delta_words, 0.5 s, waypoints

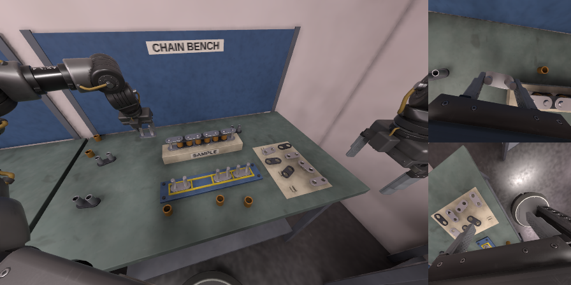R 406 301 237, 0 100 0, -3 0 -100, 110. L -312 379 532, -7 91 41, 99 1 15, 60. Base. Camera 532, 0 66 75, 100 0 0

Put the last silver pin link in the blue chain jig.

R right 0 tipaway 0 L right 145 up 9 near 112 ccw 6 close 10 B500500500
